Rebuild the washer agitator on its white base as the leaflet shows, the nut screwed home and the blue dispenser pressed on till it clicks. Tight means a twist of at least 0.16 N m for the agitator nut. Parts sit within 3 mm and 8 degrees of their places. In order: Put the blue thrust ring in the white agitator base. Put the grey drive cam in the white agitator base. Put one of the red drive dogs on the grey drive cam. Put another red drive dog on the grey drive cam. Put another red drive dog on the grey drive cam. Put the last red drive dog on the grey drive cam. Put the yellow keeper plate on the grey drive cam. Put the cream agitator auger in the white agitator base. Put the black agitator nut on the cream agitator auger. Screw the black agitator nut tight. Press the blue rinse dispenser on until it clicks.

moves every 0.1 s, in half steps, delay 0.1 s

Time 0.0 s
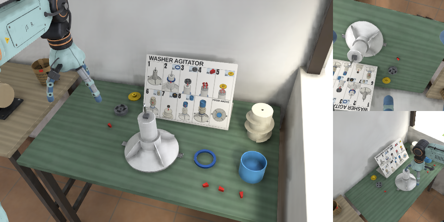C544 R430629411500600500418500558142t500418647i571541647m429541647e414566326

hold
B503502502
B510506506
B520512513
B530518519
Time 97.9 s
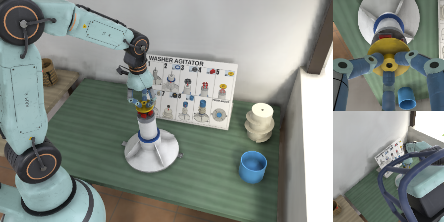C544 R472675443500600500590500545018t500484646i516509646m486509646e417565394

R504500502
R502502503
R500502500
R500504500
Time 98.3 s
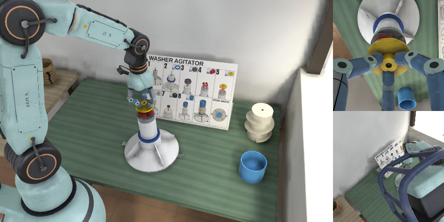C544 R472675443500600500590500545018t500483646i516509646m485508646e417565395

R500510500
R500514500
R500512500
R500510500
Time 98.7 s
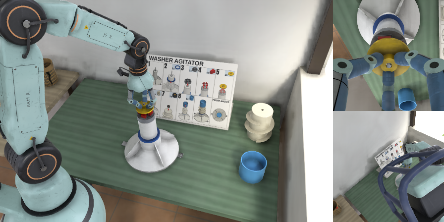C544 R472678443500600500590500544018t500483646i515509646m485508646e418566395

R500510500
R500510500
R500510500
R500510500
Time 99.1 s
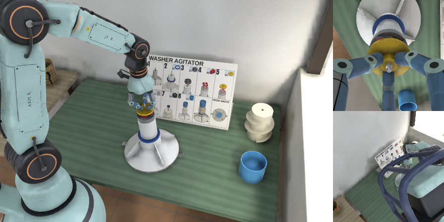C544 R471680443500600500590500544018t500483646i515509646m485508646e419566396

R500510500
R500508500
hold
hold
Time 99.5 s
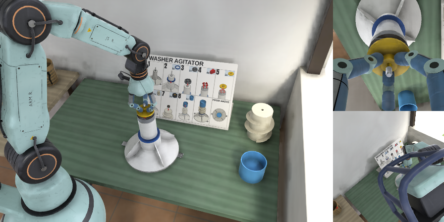C544 R471682443500600500590500544018t500484646i515509646m485508646e419566397

hold
Rt500505498i493496497m507497497
Rt500499500i499500500m501500500
Rt500498500i502501500m498501500
Rt500496500i504502500m497502500
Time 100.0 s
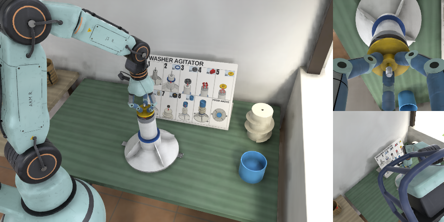C544 R471681443500600500590500544021t500482646i517510646m484509647e419566397

Rt500489500i509505500m491505500
Rt500478500i519511500m481511500
Rt500482500i515509500m483510500
Rt500488500i510506500m487508500
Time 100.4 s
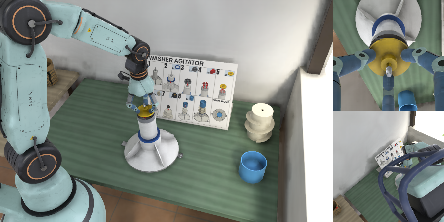C544 R471681443500600500590500544055t500463647i531518646m470517647e419566397

Rm492504500
Rt500499500m498501500
R500498500
R500494500m502499500
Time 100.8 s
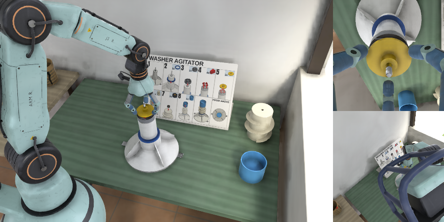C544 R471681443500600500590500544065t500460647i534520646m464521647e419566397

R502482499
R502464499
R500458500
R500466500
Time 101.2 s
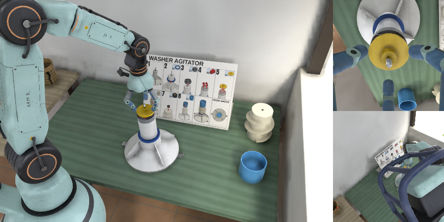C544 R472675443500600500590500544064t500460647i534520646m465520647e417565394

R500478500
hold
hold
hold
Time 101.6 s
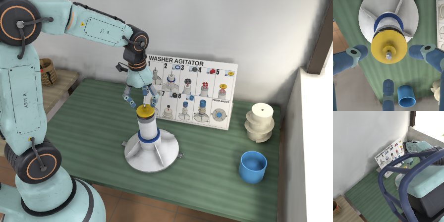C544 R472672443500600500590500544064t500460647i534520646m465520647e416565393

hold
R498500501
B500499500
R496500500 B500498500
R496500500 B500497500
R494500501 B500496500
